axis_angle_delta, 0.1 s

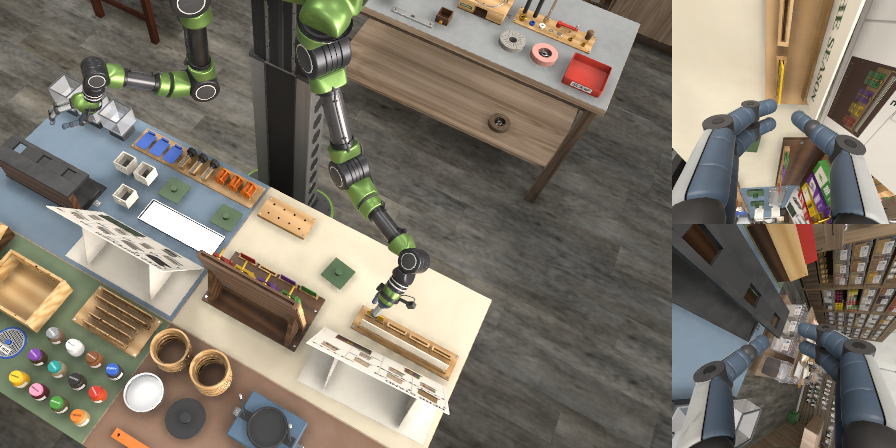R 443 -525 1058, 66 -55 -50, 38 -32 87, 32, tips 0 -25 145, 12 23 146, -12 24 147. L 427 644 902, 10 -20 -97, 99 2 10, 16, tips 0 17 145, 12 -16 147, -12 -16 147. Base. Camera 1132 732 2602, -46 -17 -87, -48 88 8

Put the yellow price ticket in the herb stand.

right position: 0.0 0.0 0.0; rotation: 0.30 0.58 -0.76 0.1; gripper: 3.2; thumb: 0.0 0.0 0.0; index: 0.0 0.0 0.0; middle: 0.0 0.0 0.0
left position: -0.2 1.1 -2.3; rotation: -0.89 -0.46 0.00 2.3; thumb: 0.0 0.0 0.0; index: 0.0 0.0 0.0; middle: 0.0 0.0 0.0
base: 0.0 0.0 0.0
